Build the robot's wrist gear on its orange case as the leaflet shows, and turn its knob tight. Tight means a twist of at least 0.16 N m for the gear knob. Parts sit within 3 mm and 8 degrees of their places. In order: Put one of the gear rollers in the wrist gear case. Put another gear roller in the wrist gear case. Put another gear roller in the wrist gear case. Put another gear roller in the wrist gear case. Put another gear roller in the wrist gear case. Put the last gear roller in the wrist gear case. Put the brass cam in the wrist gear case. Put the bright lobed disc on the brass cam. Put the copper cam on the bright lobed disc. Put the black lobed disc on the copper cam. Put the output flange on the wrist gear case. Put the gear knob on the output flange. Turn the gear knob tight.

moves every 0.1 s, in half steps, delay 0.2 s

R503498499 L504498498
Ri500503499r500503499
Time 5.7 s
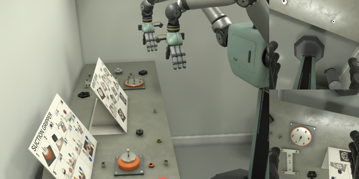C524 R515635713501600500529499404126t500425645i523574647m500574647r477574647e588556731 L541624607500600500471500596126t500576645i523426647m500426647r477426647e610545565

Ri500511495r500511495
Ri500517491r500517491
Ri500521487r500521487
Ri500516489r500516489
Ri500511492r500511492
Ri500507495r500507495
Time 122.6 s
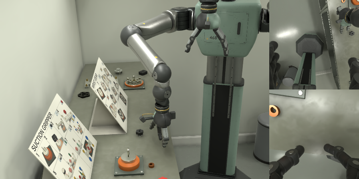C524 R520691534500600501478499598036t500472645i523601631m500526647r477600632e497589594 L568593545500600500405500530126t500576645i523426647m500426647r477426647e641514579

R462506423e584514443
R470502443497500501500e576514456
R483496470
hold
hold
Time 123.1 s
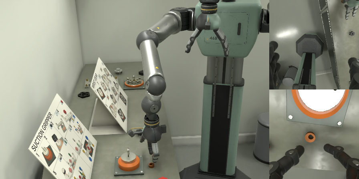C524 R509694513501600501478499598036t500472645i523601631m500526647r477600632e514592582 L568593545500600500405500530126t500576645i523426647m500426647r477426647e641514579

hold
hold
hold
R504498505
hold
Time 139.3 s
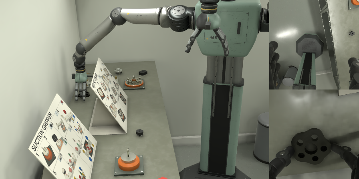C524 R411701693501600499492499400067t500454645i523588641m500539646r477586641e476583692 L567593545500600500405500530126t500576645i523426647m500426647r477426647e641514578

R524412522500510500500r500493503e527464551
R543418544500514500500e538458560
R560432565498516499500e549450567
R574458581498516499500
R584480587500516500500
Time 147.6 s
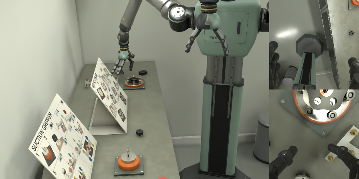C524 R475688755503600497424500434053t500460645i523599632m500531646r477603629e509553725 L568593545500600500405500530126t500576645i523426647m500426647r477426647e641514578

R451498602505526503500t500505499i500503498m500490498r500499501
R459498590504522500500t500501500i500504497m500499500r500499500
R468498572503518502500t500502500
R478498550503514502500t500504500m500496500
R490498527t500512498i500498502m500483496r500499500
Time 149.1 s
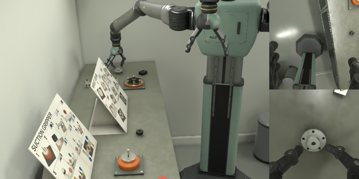C524 R461692784500600500410500456039t500470645i523601631m500528646r477596635e509584732 L568593545500600500405500530126t500576645i523426647m500426647r477426647e641514578

R504512498t500504500m500497500
R504502498t500504500m500496500
Rt500504500
Rt500504500
Rt500504500m500496500
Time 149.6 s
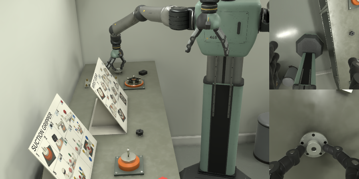C524 R461695784500600500410500456029t500475645i523600632m500522646r477598633e509589731 L568593545499600500405499530126t500576645i523426647m500426647r477426647e641514578

Rt500504500
Rt500504500
Rt500504500m500502500
Rt500504499i500502498m500493498r500504497
Rt500510497i500499501m500485495r500501499
R499490497t500514495i500496503m500477491r500497502e500504500
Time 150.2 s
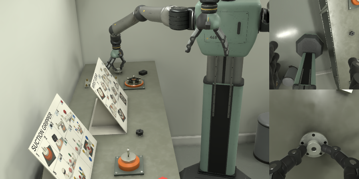C524 R461695784501600500410501456024t500478645i523600632m500520646r477599633e509589731 L568593545500600500405500530126t500576645i523426647m500426647r477426647e641514578

R501466498499498502500i500494505r500494505
R508438495499496502500t500515495i500493505r500494505
R514420485500494500500i500493505r500493505
R524418463500492500500
R537426436498492499500i500495503
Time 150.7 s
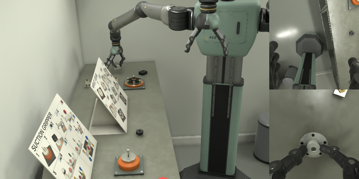C524 R462684783500600500411500454021t500479645i523591638m500518646r477593637e513579734 L568593546500600500405500530126t500576645i523426647m500426647r477426647e641514578

R542446420499490502500r500495503e559404507
R541472417499490502500i500496502r500494503e526396481
R543490414498492499500i500496502e494398458
R550498404498492499500i500496502r500495502e483406449
R555498395497490501500i500496502r500495502e481420448
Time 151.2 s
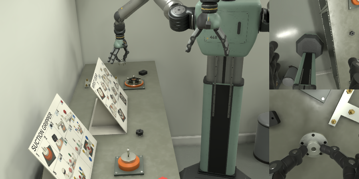C524 R472673762500600501416501446021t500479645i523585642m500518646r477584642e524551732 L568593545500600500405500530126t500576645i523426647m500426647r477426647e641514578

R559498393497490501500i500496502r500495502e483432449
R560500396498490499500e480446449
R555506403498490499500e467462448
R545514415497492501500i500498501e452474445
R529528447497494501500e443500459
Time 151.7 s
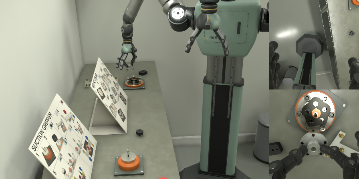C524 R487673733501600501421501438021t500479645i523580644m500518646r477579644e518533717 L568593545500600500405500530126t500576645i523426647m500426647r477426647e641514578

R513540480e446526480
R504530498e468524494
hold
hold
hold
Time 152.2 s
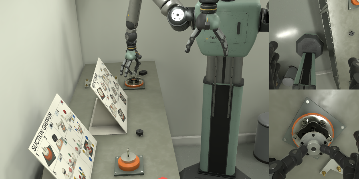C524 R490681726501600500423500436021t500479645i523579645m500518646r477578644e508535711 L567593545500600500405500530126t500576645i523426647m500426647r477426647e641514578

hold
hold
R501500503
hold
hold
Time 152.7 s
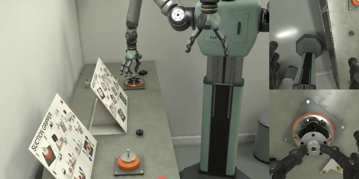C524 R490680726501600500423500436021t500479645i523579645m500518646r477578644e508535711 L568593545500600500405500530126t500576645i523426647m500426647r477426647e641514578

hold
hold
R502498501
hold
R502502504501502498500e485504490
R504504505e476506485
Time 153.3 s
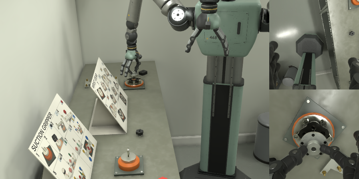C524 R490680726501600500423500436021t500479645i523579645m500518646r477578644e508535712 L568593545500600500405500530126t500576645i523426647m500426647r477426647e641514578

R503506502501502498500e478508486
R502508501e484510492
R502508501
R503508502
R503510502
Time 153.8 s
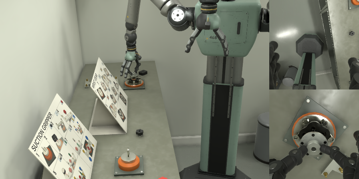C524 R490683727502600501422502437021t500479645i523579645m500518646r477578644e504537709 L568593545500600500405500530126t500576645i523426647m500426647r477426647e641514578

R502508501
R502508501
R502508501
R503508502
R503508502
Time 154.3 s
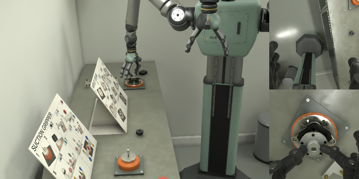C524 R490685727502600500422502437021t500479645i523579645m500518646r477578644e502539710 L568593545500600500405500530126t500576645i523426647m500426647r477426647e641514578

R502510501
R503510499
R502508501
R502506501
hold
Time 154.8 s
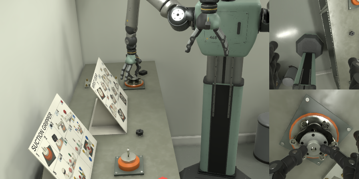C524 R490688726502600500422502437021t500479645i523579645m500518646r477578644e501542711 L568593545500600500405500530126t500576645i523426647m500426647r477426647e641514578

hold
Rt500512496i500499500m500483494
Rt500505499m500493498
Rt500499500i500501500m500501500
Rt500500499i500501500m500499500
Rt500500499m500500499
R503500502
Rt500498500m500502500
Rt500495500i500504498m500506500r500504498
Rt500494501i500512493m500507501r500514493
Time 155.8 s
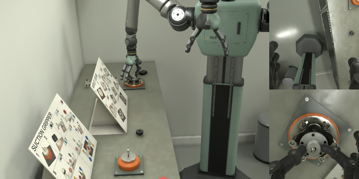C524 R490689727502600500422502437025t500477644i523579645m500520646r477578644e501543711 L568593545500600500405500530126t500576645i523426647m500426647r477426647e641514578

Rt500496501i500514492m500508501r500517491
Rt500498500i500513491m500506501r500513491
R503496499i500510492m500505501r500510493
R502478497500494500500i500508493m500504501r500507494
R502462489500486500500t500498500i500510492m500503500r500508493
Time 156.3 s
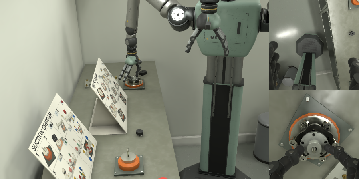C524 R490689727502600500422502437037t500472645i523594636m500528646r477595636e501542711 L568593545500600500405500530126t500576645i523426647m500426647r477426647e641514578

R505468458498468499500t500495500m500503500
R507482426498452499500m500502500
R507496404499440502500
R508504391499432502500i500502498
R508506388498432499500
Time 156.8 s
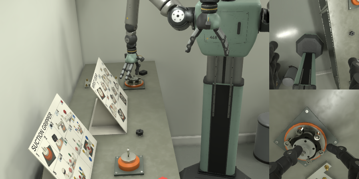C524 R491683712502600500449501414045t500468645i523602630m500531647r477600632e500535703 L568593545500600500405500530126t500576645i523426647m500426647r477426647e641514578

R510506385498430499500
R510506388499430502500
R511506386499430502500
R511506386498430499500e468528479
R510506388498432499500
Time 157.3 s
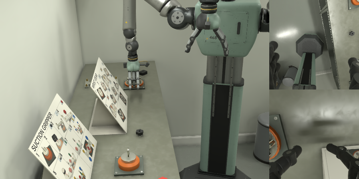C524 R493685680502600501514500401046t500467645i523601631m500531647r477600631e491538693 L568593545500600500405500530126t500576645i523426647m500426647r477426647e641514578

R509504387499432502500
R508504388499430502500
R508506388498430499500
R510506385498430499500
R510506385499432502500
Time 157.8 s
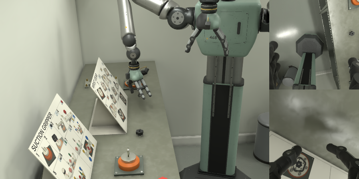C524 R494687649502600501573499431046t500467645i523601631m500531647r477600631e481551687 L568593545500600500405500530126t500576645i523426647m500426647r477426647e641514578

R509504387499432502500
R510504385499430502500
R510504392499434502500
R507504414499448502500
R506502439501462503500
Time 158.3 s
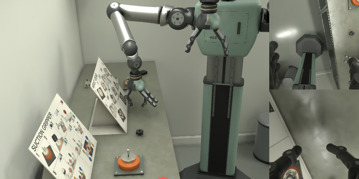C524 R496689617502600500599498490046t500467645i523601631m500531647r477600631e471584679 L568593545500600500405500530126t500576645i523426647m500426647r477426647e641514578

R505500451501468503500e503578462
R504502453499470502500e502548456
R506502449500468500500e498522444
R506502447500468500500e496508443
R505500444499466502500e497504441
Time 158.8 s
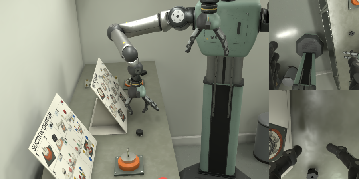C524 R496690602501600501597499523046t500467645i523601631m500531647r477600631e471603667 L568593545500600500405500530126t500576645i523426647m500426647r477426647e641514578

R504500446499466502500e500504441
R505500437499462502500e504504431
R509502420500450500500e508506417
R509504416500446500500e512504415
R508502429499456502500e512498429
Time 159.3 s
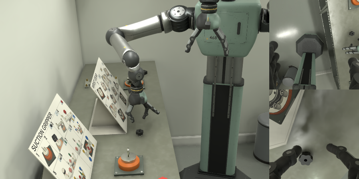C524 R497691584501600501581499558046t500467645i523601631m500531647r477600631e471604649 L568593545500600500405500530126t500576645i523426647m500426647r477426647e641514578

R504500453499472502500e509494453
R502498482499488502500
R504498498
hold
hold
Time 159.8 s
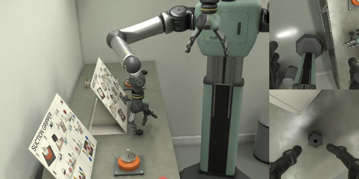C524 R498692573500600501566499575046t500467645i523601631m500531647r477600631e473603638 L568593545500600500405500530126t500576645i523426647m500426647r477426647e641514578

hold
hold
R503496499
hold
hold
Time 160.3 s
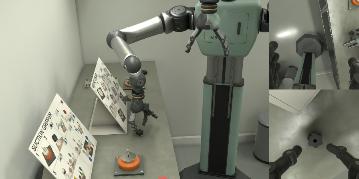C524 R498692573500600501566500575046t500467645i523601631m500531647r477600631e473603638 L568593545500600500405500530126t500576645i523426647m500426647r477426647e641514578

R503498502
hold
R503500502
R501516506500498500500
R501532510500496500500t500501500i500502498m500498500e499498502
R501536510t500504500m500496500e499494497
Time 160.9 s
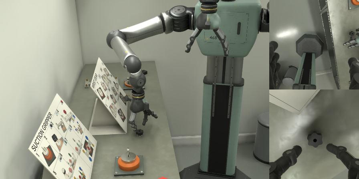C524 R498692573500600500566500575046t500467645i523601631m500531647r477600631e473604638 L568593545500600500405500530126t500576645i523426647m500426647r477426647e641514578

R502530504t500503500i500501499m500495499r500502498e500492493
R503518502t500501500i500502498m500499500e500498496
R502506501t500503500m500497500e501502498
Rt500506500m500496500r500503497e501502498
Rt500509500m500495500
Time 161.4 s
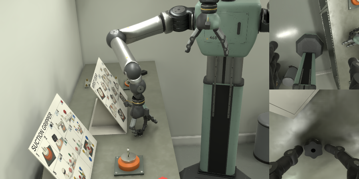C524 R498700574500600501565499576040t500470645i523600632m500527646r477599632e473603637 L568593545500600500405500530126t500576645i523426647m500426647r477426647e641514578

R503498502t500505500m500495500
Rt500505500m500495500
Rt500500501m500495500
Rt500505499i500502498m500493498r500503498
Rt500510497i500499501m500487495r500499500
Rt500514495i500496503m500482493r500496503
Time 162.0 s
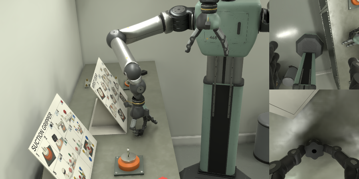C524 R498700574500600501565499576028t500476645i523600632m500522647r477599632e473603637 L568593545500600500405500530126t500576645i523426647m500426647r477426647e641514578

R502496501i500494505r500494505
R502478501t500514495i500493505m500481493r500494505
R502454504498498499500i500493505r500493505e493470503
R503432514498494499500r500494504e489450510
R502416527500492500500i500495503r500494504e487438520
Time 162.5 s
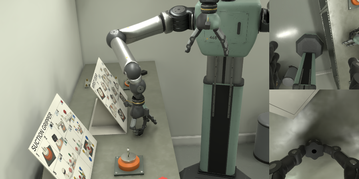C524 R498697574500600500564500577025t500478645i523593637m500521646r477594637e472600638 L568593545500600500405500530126t500576645i523426647m500426647r477426647e641514578

R499418557502490501500r500494504e484434547
R498432589500490500500i500496502r500495503e483446582
R497458612501490498500i500496502
R495480623503488499500i500496502
R495494623500488500500i500496502r500498501
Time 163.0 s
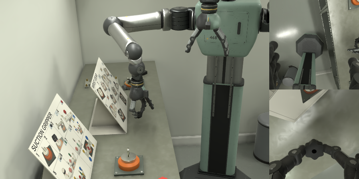C524 R497678589500600499558500582025t500478645i523586642m500521646r477585642e469586657 L568593545500600500405499530126t500576645i523426647m500426647r477426647e641514578

R497498624500488500500
R497498624503488499500i500497502
R497498624503488499500e542486631
R498500625500488500500e557462629 Le495500497
R496498625500488500500i500500499r500499500e570436624
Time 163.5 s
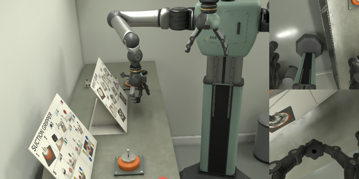C524 R495677623501600500548500588025t500478645i523581644m500521646r477583643e476585693 L568593545500600500405500530126t500576645i523426647m500426647r477426647e641514578

R493496626502488501500e584438618
R494496624502488501500i500500499r500498501e596450609
R496498621500488500500i500498501r500497501e609460601
R495498623500488500500e618464590
R494498624500488500500e621468575
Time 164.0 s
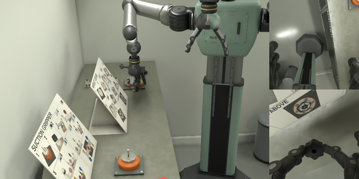C524 R494677657500600500537499593025t500478645i523580644m500521646r477581644e501570725 L568593545500600500405500530126t500576645i523426647m500426647r477426647e641514578

R496500621500488500500r500498501e606456549
R499500602500490500500e564420508
R498498577500492500500e514388464
R495498563500494500500e486390444
R496498562500494500500e484414444
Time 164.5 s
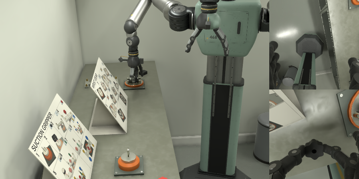C524 R493677688501600500528500596025t500478645i523578645m500521646r477578645e523552732 L568593546499600500405500530126t500576645i523426647m500426647r477426647e641514578

R497498586500492500500e487428446
R497498612499490502500e486442451
R497496619499490502500e478460457
R498498610499490502500e465480461
R499512580502492501500e457504470
